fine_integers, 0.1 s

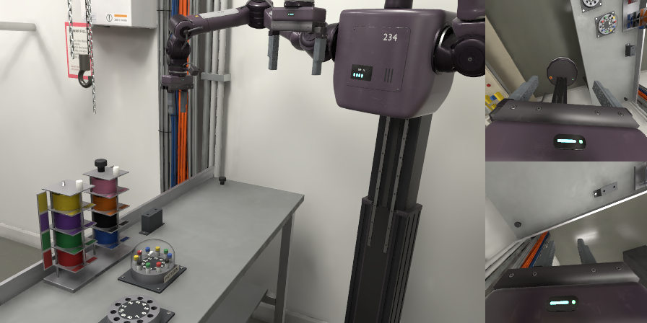R 292 -653 1157, 1 0 -100, 99 11 1, 44. L 441 -31 1364, 0 0 -100, 0 -100 0, 110. Base. Camera 1177 548 1424, -69 -67 -29, -71 70 6
29184,-65295,115739,20990,23337,73,4429,44127,-3085,136430,-31386,4,18,11000,0,0,0

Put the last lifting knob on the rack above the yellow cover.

28287,-65431,114717,19756,24421,71,5629,44350,-3052,136346,-31392,3,60,11000,24,12,4
